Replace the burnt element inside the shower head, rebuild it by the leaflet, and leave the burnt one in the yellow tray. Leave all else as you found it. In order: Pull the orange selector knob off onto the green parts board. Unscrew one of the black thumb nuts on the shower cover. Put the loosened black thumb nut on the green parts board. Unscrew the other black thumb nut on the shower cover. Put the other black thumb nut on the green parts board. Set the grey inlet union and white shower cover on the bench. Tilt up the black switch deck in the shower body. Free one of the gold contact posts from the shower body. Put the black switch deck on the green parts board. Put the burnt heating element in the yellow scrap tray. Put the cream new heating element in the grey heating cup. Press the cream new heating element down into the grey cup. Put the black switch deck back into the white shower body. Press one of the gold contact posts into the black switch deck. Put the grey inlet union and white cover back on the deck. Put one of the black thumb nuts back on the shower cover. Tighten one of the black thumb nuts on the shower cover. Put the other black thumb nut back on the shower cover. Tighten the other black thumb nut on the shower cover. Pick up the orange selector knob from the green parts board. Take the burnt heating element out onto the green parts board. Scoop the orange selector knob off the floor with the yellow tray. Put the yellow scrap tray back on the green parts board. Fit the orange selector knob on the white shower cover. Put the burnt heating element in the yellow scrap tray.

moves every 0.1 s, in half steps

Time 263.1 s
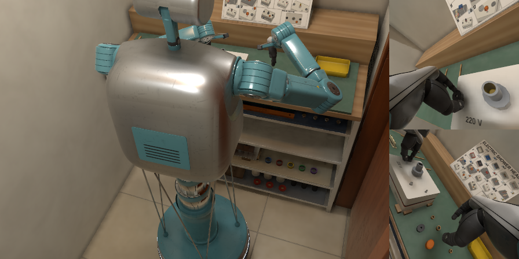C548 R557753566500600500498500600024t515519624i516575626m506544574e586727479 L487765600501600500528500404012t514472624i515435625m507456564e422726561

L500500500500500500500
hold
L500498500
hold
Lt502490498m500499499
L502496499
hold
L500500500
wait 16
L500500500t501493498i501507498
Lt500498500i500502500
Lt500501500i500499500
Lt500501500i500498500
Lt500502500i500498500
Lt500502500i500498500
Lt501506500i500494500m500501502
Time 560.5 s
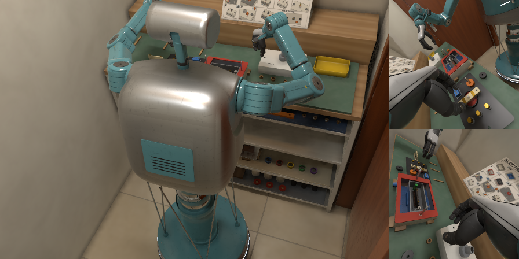C548 R545756586500600499469501595032t515522625i521570626m504570625e581745509 L452766624498600496406499535031t515477624i521431625m504430625e399729577

R478500499500514500500t500501500i500499500m500499500 L478494506502468499500t500498500i500502500m500501500
R477500498500514500500t500501500i500501500 L476496505500468500500t499502500i500497500e451502485
R476500500500514500500i500504501m500502500 L476496505502468499500
R476500500500514500500t500499500m500501500 L476494505502468499500i500499500
R475498499500514500500 L478496504502468499500
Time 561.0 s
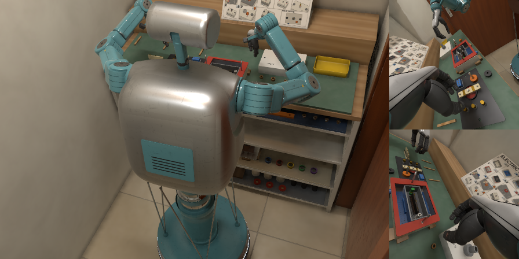C548 R539756586500600500482500598029t515525624i521569625m504569625e578746512 L446765625499600497400499506030t515476624i521431625m504431625e387730573

R477498498500514500500 L477498507502468499500
R478498499500514500500 L477498507502468499500
R478500501500514500500 L478496506502468499500
R481502502500514500500 L478496506502468499500
R481502502500514500500 L478496506502468499500
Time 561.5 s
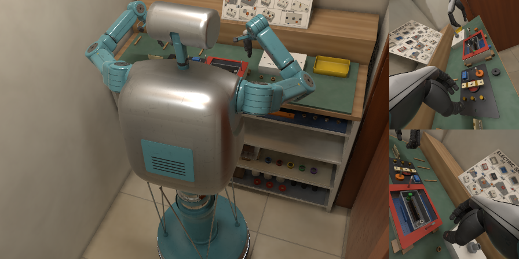C548 R534756586500600500494500600030t515524624i521569626m504569625e574747515 L441764627500600499403500477030t515476624i521431625m504431625e377731568

R481504502500514500500 L478496506502468499500
R482504504500514500500 L478496504502468499500
R482504504500514500500 L476496505502468499500
R482504504500514500500 L477498507500468500500
R482502504500514500500 L477500508500468500500
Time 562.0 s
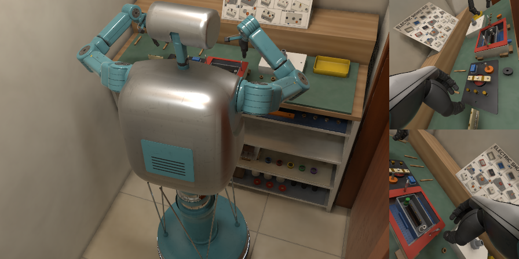C548 R529757587500600500507500600030t515524624i521569626m504569625e570748518 L435763628501600500413501450030t515476624i521431625m504431625e370730563

R485502505500514500500 L477506507500468500500
R484500503500514500500 L477508507500468500500
R481500502502514499500 L477510507500468500500
R481500502500514500500 L476510505500468500500
R481502502500514500500 L474512506500468500500
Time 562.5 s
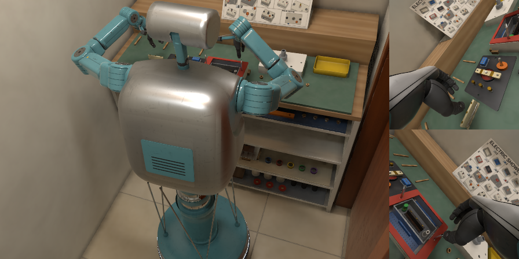C548 R524757588499600500520500598030t515524624i521569626m504569625e565748522 L429765630501600500432500427030t515476624i521431625m504431625e365729559

R481502502499514498500 L477510507500468500500
R481504502500514500500 L479510508500468500500e489492492
R482504504500514500500e484492512 L479508508500468500500
R484506503500514500500 L478508506501468502500
R486504502500512500500e493488512 L480508505501474502500
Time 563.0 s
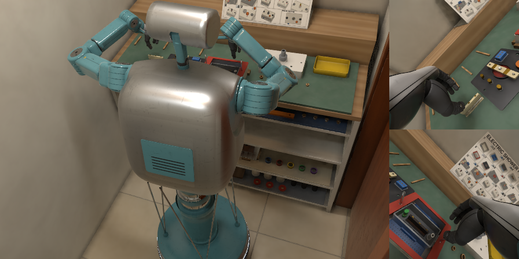C548 R520758589500600500532500595030t515524624i521569626m504569625e560747525 L423767632500600500455500411030t515476624i521431625m504431625e363728557

R488504503500508500500 L485508505500480500500
hold
R498500501500502500500
hold
hold
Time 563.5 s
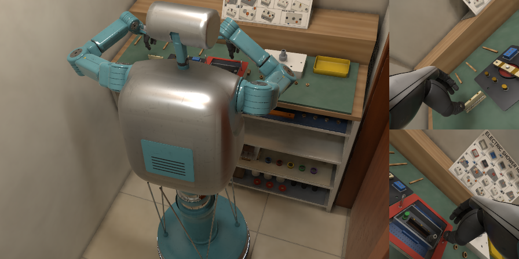C548 R518758589500600500536500593030t515524624i521569626m504569625e559746526 L421768633500600500463500407030t515476624i521431625m504431625e362728557

L500500500
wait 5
R490504502t500505500i500494500m500495500e504490503
R480508505502500499500
R471514509504500498500i500494500m500495500e495486509
R461520512505500497500t500504500i500495500m500495500e493484512
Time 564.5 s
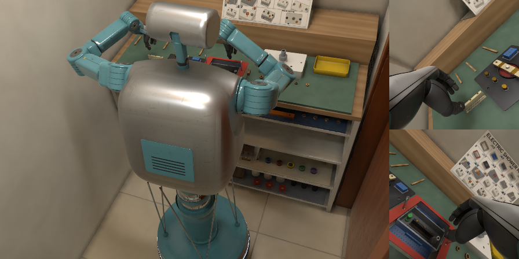C548 R515760590500600501536499593020t515529624i521564626m504565625e558744527 L421768633500600500463500407030t515476624i521431625m504431625e362728556

R459520512505500497500t500504500e492480515
R461524512506500499500e491484513
R475534507506500499500t500506498i500495498m500498499e498492505
R488544503t500501500i500500499m500499500
R495548503504500498500i500501500
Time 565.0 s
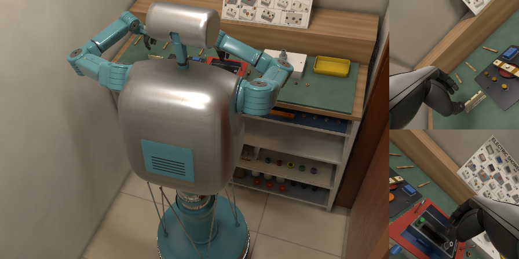C548 R507768593502600506536494593009t515535623i521558624m504560625e557741529 L421768633500600500463500407030t515476624i521431625m504431625e362728557

R494548501
R492540502502498499500
R495530503502498499500m500501500
R496518502
R500506500
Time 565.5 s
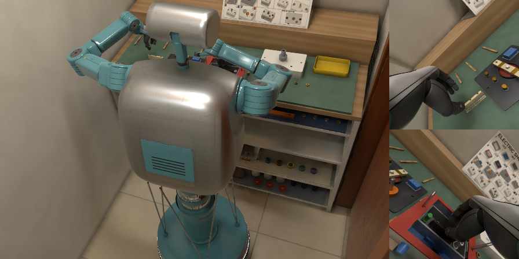C548 R506777593503600507535492593013t515533624i521561625m504561625e556746527 L421768633500600500463500407030t515476624i521431625m504431625e362728556

hold
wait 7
Rt500501500i500499500m500499500
R500502500t501507498i500495498m500497499
R502504499t500502500i500499500m500499500
R501506497501502502500t501508498i499495499m500497499
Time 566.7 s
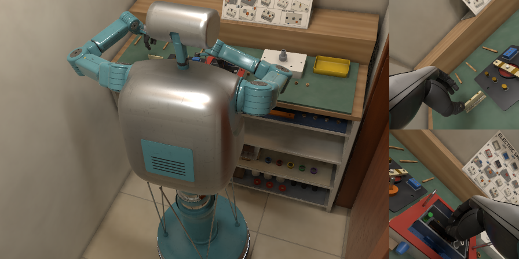C548 R506777593503600508536492593007t516537623i521558625m504560625e556746527 L421768633500600500463500407030t515476624i521431625m504431625e362728556

R499508498t501512496i499492498m500496499
R499508498t500499500i500501500m500499500
R501508497t499493502m500501501
R501506497
R501506497i500502501
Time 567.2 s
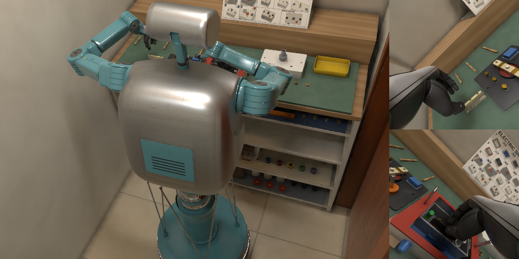C548 R506779592502600508536492593009t515535624i521559625m504559625e556747526 L421768633500600500463500407030t515476624i521431625m504431625e362728556

R499506498m500501500
R500508500
R500508500e503496501
R500506500
R500506500
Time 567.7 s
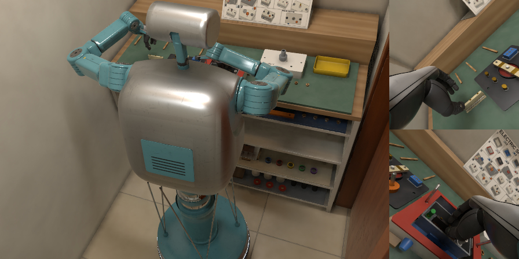C548 R506781592503600508536492593010t515534624i521559625m504559625e557747526 L421768633500600500463500407030t515476624i521431625m504431625e362728556

R500508500
R499508498
R499506498
R497508499
R500500500
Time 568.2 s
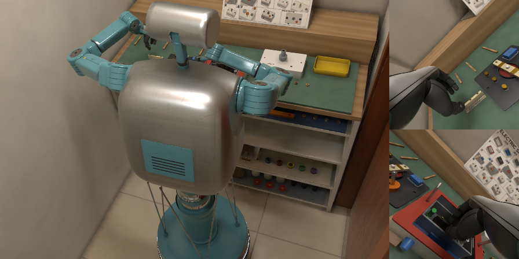C548 R506782592503600508536491593009t515535624i521559625m504559625e557748526 L421768632500600500463501407030t515476624i521431625m504431625e362728556

hold
hold
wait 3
Lt501490501i500491500m500491500
R499500498 Lt502485498
Lt502484498m500493500
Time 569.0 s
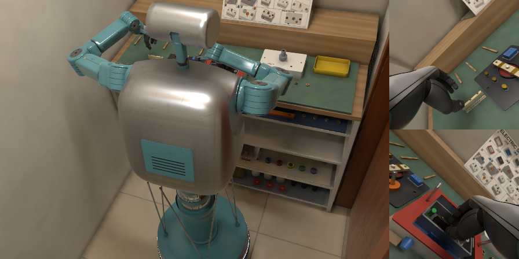C548 R506782592503600508536492593009t515535624i521559625m504559625e557748526 L421768633500600500463500407030t516469624i521425625m504425625e362728556

Rt500499501 Lt503482495
Lt502484496
Lt502486496
hold
hold
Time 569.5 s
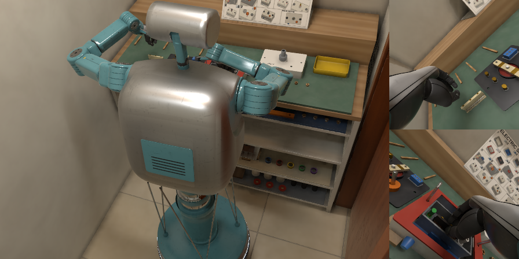C548 R506782592502600508536492593009t515535625i521559625m504559625e557748526 L421768633500600500463500407010t519447619i521422625m504423625e362728556

hold
hold
Rt500499500
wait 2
Rt500498499
hold
R500498500
R500494500
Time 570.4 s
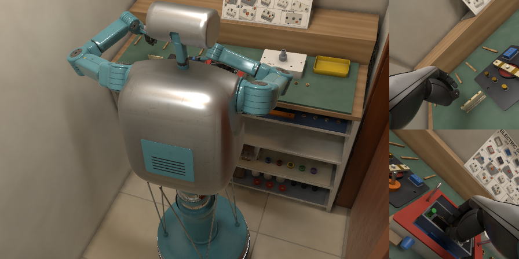C548 R506781592502600508536492593010t515534624i521559625m504559625e557748526 L421768633500600500463500407009t519446618i521422625m504423625e362728556

R500490500t500498500i500499500
R500490500504500498500t500504499i500496499m500498499
R498494496507500497500t501511497i500493497m500497498
R497498495509500496500t502515495i500490496m500495498
R497500495507500497500t501512497i500493498
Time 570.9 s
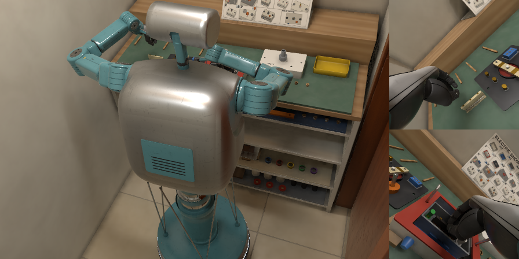C548 R506780591505599513536486592000t516542621i521553623m504556623e557748526 L421768633500600500463500407009t519446618i521422625m504423625e362728556

R499500498505500497500t501506498i500497499
Rt499491503i500507502m500504502
R500500500502500499500
hold
Ri500502501
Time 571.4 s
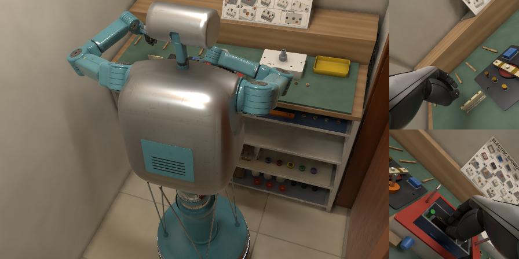C548 R506780591506599515536484592009t515535624i521559625m504559625e557748525 L421768633500600500463500407009t519446618i521422625m504423625e362728556

Rt500504500i500504500m500505500
Rt501507500i500504500
hold
hold
hold
hold
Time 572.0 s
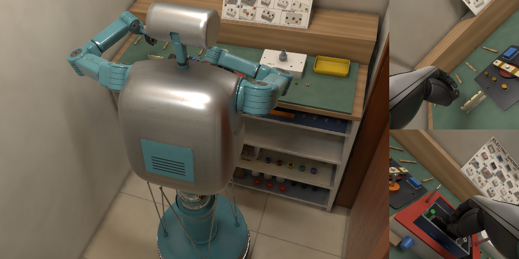C548 R506780591506599515536484592007t516541624i521563625m504563625e557748525 L421768633500600500463500407009t519446618i521422625m504423625e362728556

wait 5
R500502500
hold
R502504499
R502504499
R502506499
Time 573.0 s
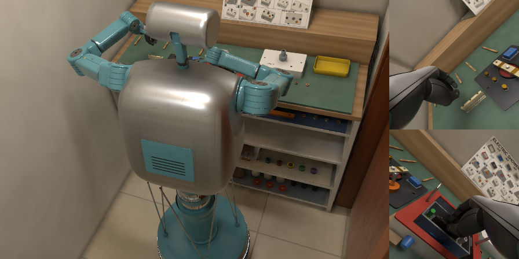C548 R506780591506599515536484592007t516541624i521563625m504563625e557749525 L421768633500600500463500407009t519446618i521422625m504423625e362728556

R502504499498500501500
R502504499
R500504500
R500506500
hold
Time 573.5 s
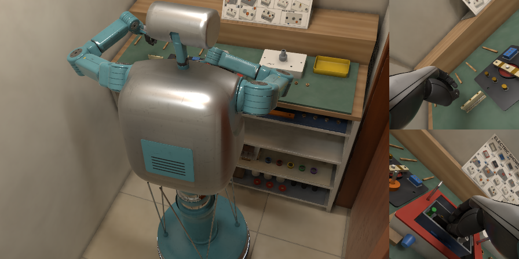C548 R506782591505599514536485592007t516541624i521563625m504563625e557749525 L421768633500600500463500407009t519446618i521422625m504423625e362728556

R500504500
R500504500
R500504500
R500504500
R500504500
R500506500m500500501
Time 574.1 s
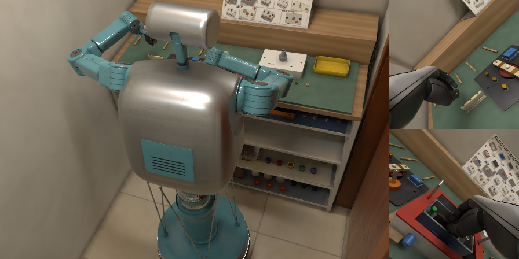C548 R506782591505599514536485592007t516541624i521563625m504563625e557749524 L421768633500600500463501407009t519446618i521422625m504423625e362728556

R500508500
R500510500
R500500500
hold
hold
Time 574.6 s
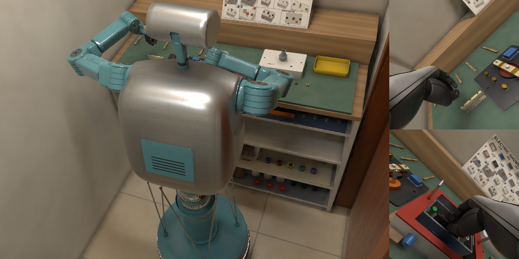C548 R506782591506599514536485592007t516541624i521563625m504563626e557750524 L421768633500600500463500407009t519446618i521422625m504423625e362728556

hold
Rm501500499
hold
Rt503513494i500492500m500499499
Ri500491499m500489497
Rt503516492i500490498
Rt504521488i499486495
Rt505527483
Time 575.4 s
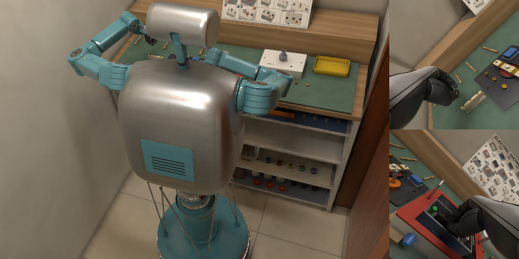C548 R506782591505599514536485592000t517545622i522560626m504560625e557750524 L421768633500600500463500407009t519446618i521422625m504423625e362728556

Rt505528482i499487496
Rt504526483
R501504502t503522487
Rt501519490
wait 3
Lt506516506i500488500m500508500
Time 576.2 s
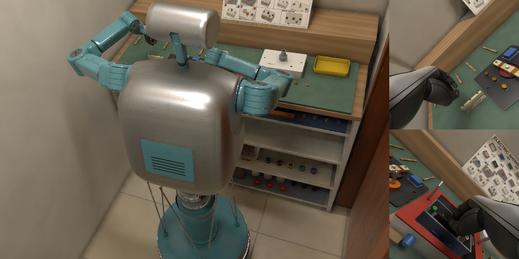C548 R506782591505599515536485592000t518551619i522562627m504561626e557749525 L421768632500600500463501407009t519446618i521422625m504423625e362728556

Li500487500m500506502
Li500488500m500506502
Lt502506502i500493500m500507501
Lm500509499
Lm500510499
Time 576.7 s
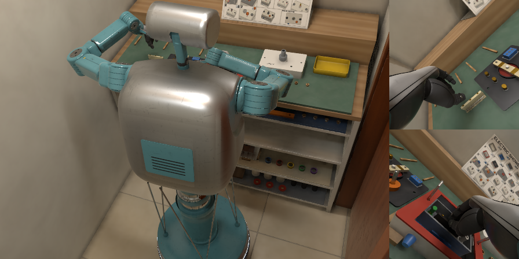C548 R506782591505599515536485592000t518551619i522562627m504561626e557749525 L421768632500600500463501407027t525462624i521407626m504433627e362728556

Lm500507499
Lm500504499
hold
hold
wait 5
R501494502499496498500
